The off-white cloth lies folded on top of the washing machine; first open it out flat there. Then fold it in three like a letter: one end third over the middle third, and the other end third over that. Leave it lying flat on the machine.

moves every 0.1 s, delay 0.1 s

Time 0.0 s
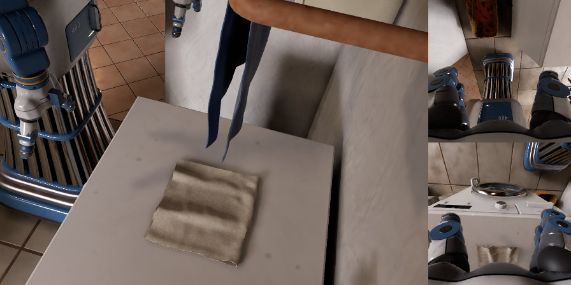C548 R427661399500600500525500597114t500428616i515570617m485570617e389555444 L492654502500600500475500403115t500572616i515429617m485429617e445562550

hold
R508501499499504498500t500505500i500494500m500494500
R522503497497511496500t500511500i500488500m500488500
R531504496495514494500t500511500i500489500m500489500
R533503495495515494500t500510499i500490499m500490499
R532503495495515494500t500510499i500490499m500490499
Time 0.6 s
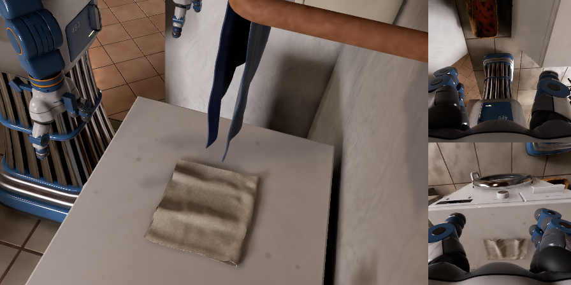C548 R440662397508599492546503589093t500441616i515557618m485557618e395558444 L492655502500600500475500403115t500572616i515429617m485429617e445562550

R531504495495515493500t500511500i500489500m500489500 L499499500
R531504496495515493500t500511500i500488500m500488500
R532504495495515494500t500512500i500488500m500488500
R532504496495515494500t500511500i500488500m500488500
R532504496495515494500t500511500i500490500m500490500
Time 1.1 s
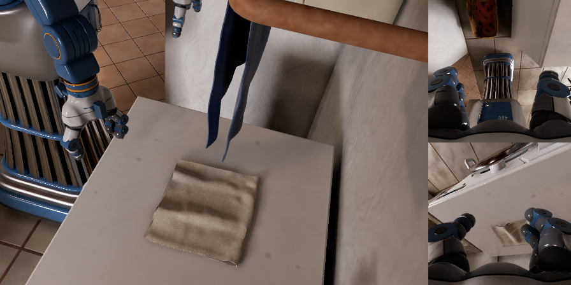C548 R456665395515597481568504573065t500455616i515543618m485543618e406562447 L492654502500600500475500403115t500572616i515429617m485429617e445562550

R532503495495515494500t500507499i500494499m500494499
R532503495494515493500t500502500i500498500m500498500
R532504496494516493500t500503499i500497499m500497499
R531504496495516494500t500511497i500491498m500491498
R532504495495515494500t500502500i500498500m500498500
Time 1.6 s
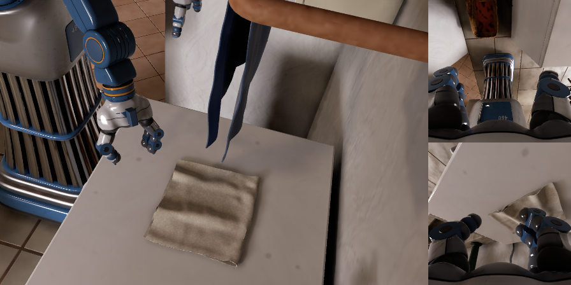C548 R474667392518592467587501549049t500463615i515535617m485535617e421570454 L492654502500600500475500403115t500572616i515429617m485429617e445562550

R532504495495515494500t500505499i500496499m500496499
R531505496495515494500t500496501i500503501m500503501
R530506496495515494500t500497501
R530510495495513494500
R531515495496511495500
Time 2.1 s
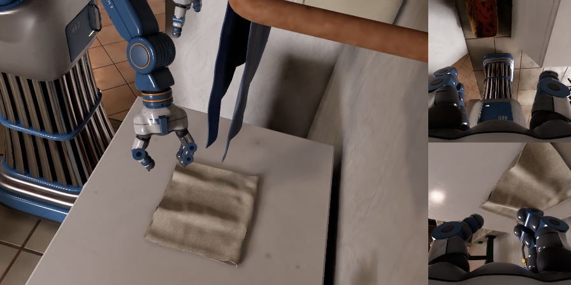C548 R494672389517586453597493521049t500464616i515535617m485535617e435585461 L492654502500600500475500403115t500572616i515429617m485429617e445562550

R531519495496509496500
R529521496497508496500
R520516497498505497500
R508507499499502499500
hold
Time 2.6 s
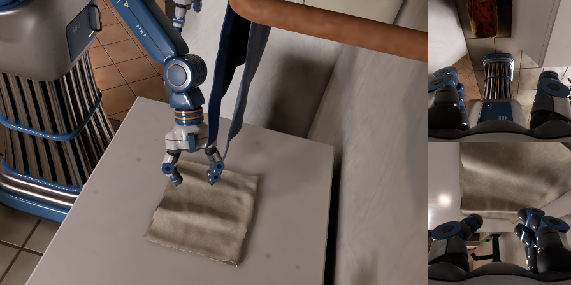C548 R504680387515584448599489511050t500463616i515536617m485536617e441605462 L492655502500600500475500403115t500572616i515429617m485429617e445562550

hold
hold
hold
R500507500
R500514500
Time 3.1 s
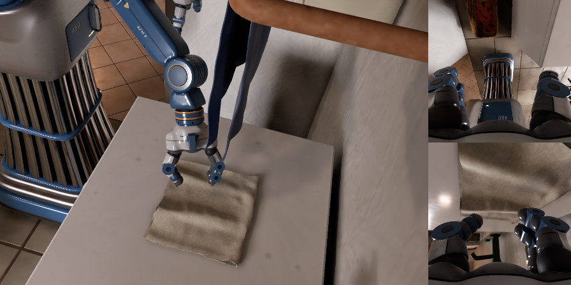C548 R504681387515584448599489511050t500463616i515536617m485536617e441606461 L492654502500600500475500403115t500572616i515429617m485429617e445562550

R499517500
R499516500
R499516501
R500514500
R500509500
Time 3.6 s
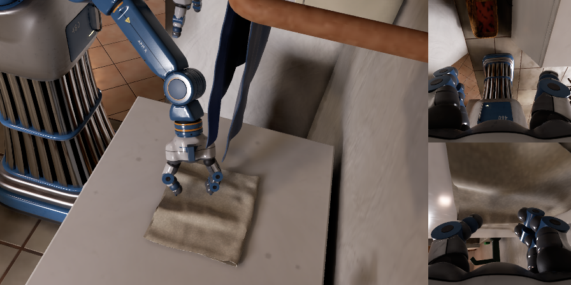C548 R504690387515584448599489511050t500463616i515536617m485536617e440614460 L492654502500600500475500403115t500572616i515429617m485429617e445562550

hold
hold
hold
hold
R500503500
R499505500499500499500
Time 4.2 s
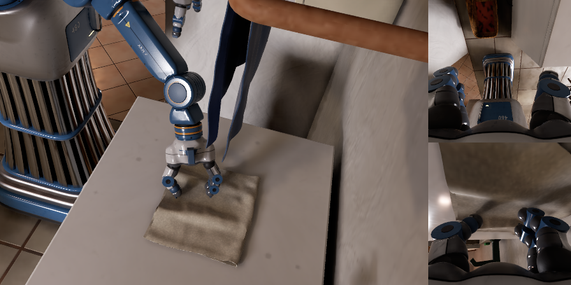C548 R505691387515584448599489512050t500463616i515536617m485536617e440615460 L492654502500600500475500403115t500572616i515429617m485429617e445562550

hold
hold
R500503500
hold
hold
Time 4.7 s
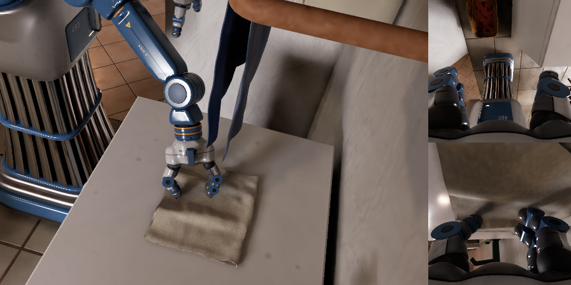C548 R504691388516583447599489512049t500464616i515536617m485536617e441615461 L492654502500600500475500403115t500572616i515429617m485429617e445562550

R494504496506495502500t500499500
R489504492511489504500
R486503489510487504500t500498501
R486503489508487503500t500497501i501499500
R487503490506487502500
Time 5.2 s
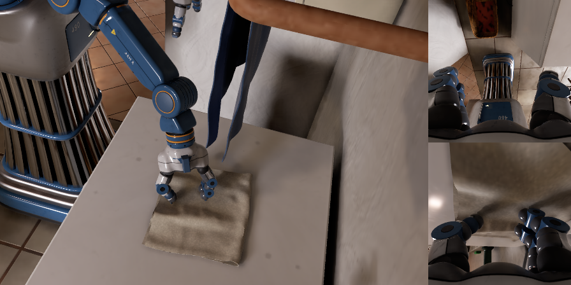C548 R499691383520591463595492530049t500464615i515536617m485536617e435614451 L492654502500600500475500403115t500572616i515429617m485429617e445562550

R487503490505487502500
R486503491504487502500t500496501i501499500
R486503490503487502500
R487503491502487502500
R487503491502487501500t500496501i500499500
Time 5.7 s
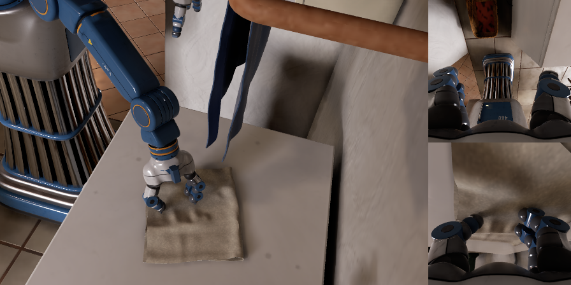C548 R493691379524593473585493552050t500463616i515536617m485536617e429613444 L492654502500600500475500403115t500572616i515429617m485429617e445562550

R486503491502487501500
R486503490501487501500
R486503490501487501500
R486503491501487500500t500496501
R486503491500487499500
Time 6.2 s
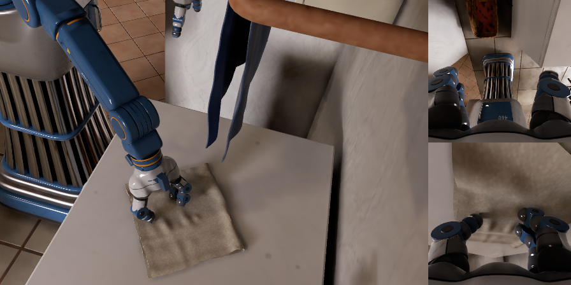C548 R487691374529594481570493571050t500463616i515535617m485536617e422613438 L492654502500600500475500403115t500572616i515429617m485429617e445562550

R486503491500487499500
R487503491500487499500
R487503491500487499500
R486503491500487498500i500501500
R486503491500487497500
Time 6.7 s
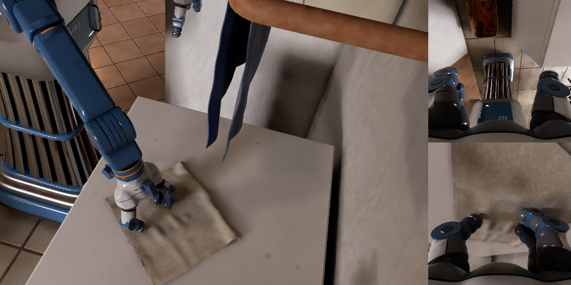C548 R481691370534593486552493585050t500463616i515535617m485536617e416613432 L492654502500600500475500403115t500572616i515429617m485429617e445562550

R486503491499487496500
R486503491499487495500
R486503491500487493500
R487503491500488492500t500497501
R491503495500493495500
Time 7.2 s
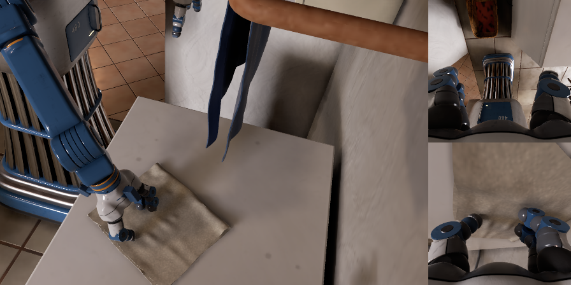C548 R474691365547588494530491595050t500463616i515536617m485536617e406615426 L492654502500600500475500403115t500572616i515429617m485429617e445562550

hold
hold
R496503500501500501500
R494503499501501503500t500498500
R493504499501502504500
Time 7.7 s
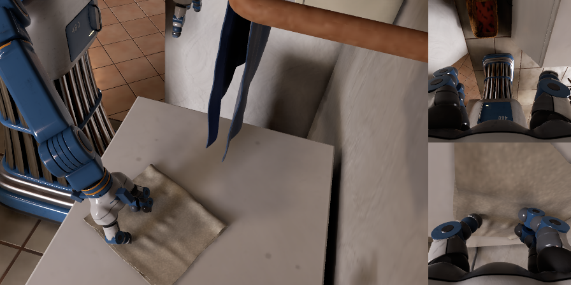C548 R472691364546589494529492595051t500462616i515536617m485536617e405615426 L492654502500600500475500403115t500572616i515429617m485429617e445562550

R494503501502502503500
R496503501502501502500
hold
hold
R495490503t500502500i500497500m500498500e498481499 Le500500500
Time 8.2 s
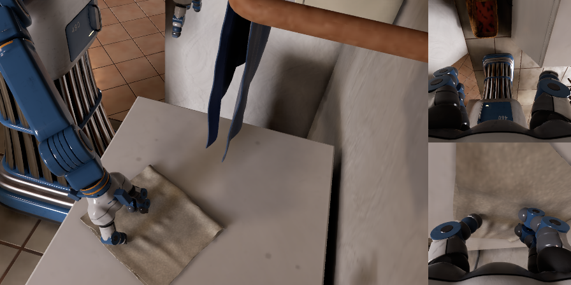C548 R472691364544590494530492595051t500462616i515536617m485536617e406615426 L492654502500600500475500403115t500572616i515429617m485429617e445562550

R492479504501501501500t500505500i500495500m500495500
R491479502502507502500
R492489503504513504500t500505500i500495500m500495500
R492496502504516505500t500504499
R491499502504516506500t500513495i500489497m500490497
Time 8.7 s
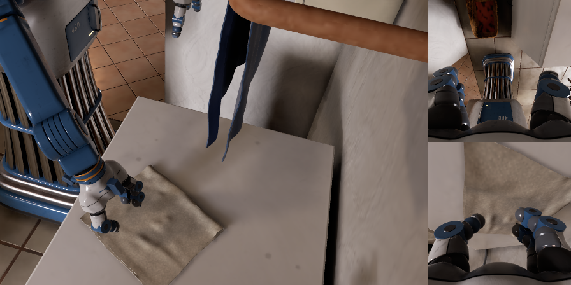C548 R467684366536593491549489587039t500468616i515530617m485530617e406601427 L492655502500600500475500403115t500572616i515429617m485429617e445562550

R490499503505516506500t500502500i500499500m500499500
R489499502505516505500t500508497i500494498m500494498
R490500502504516505500t500496502i500502501m500502501
R490500502504516506500i500502501
R490499502504515506500
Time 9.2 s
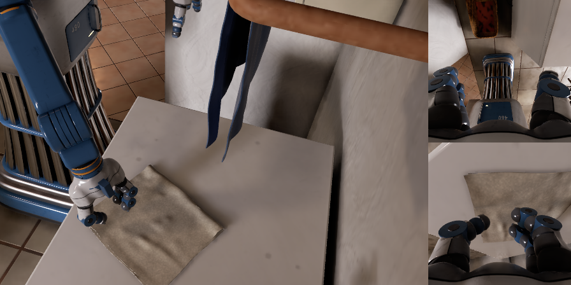C548 R461684367523597490574489566033t500471615i515527617m485527617e409597430 L492654502500600500475500403115t500572616i515429617m485429617e445562550

R489499502504515505500t500498501
R489499502505516505500
R490499502505516506500
R491500502504516506500
R490501503504516505500
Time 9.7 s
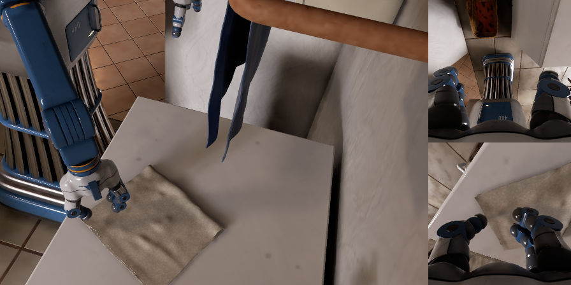C548 R456684368512599493590492543035t500470616i515528617m485528617e412598431 L492654502500600500475500403115t500572616i515429617m485429617e445562550

R489500502504516505500
R489499502505516505500
R490499502505516505500
R490500502504514505500
R494500502502509503500
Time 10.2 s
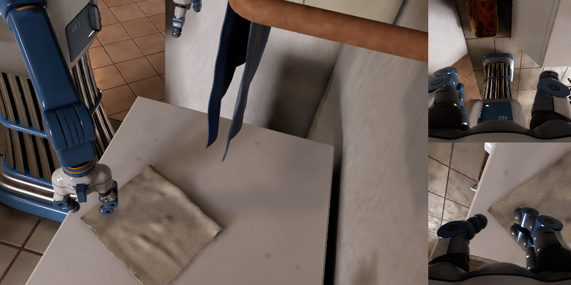C548 R450684369501600500599499512035t500470616i515528617m485528617e413601431 L492655502500600500475500403115t500572616i515429617m485429617e445562550

hold
hold
hold
R500508498498499501500
R500515496497500502500
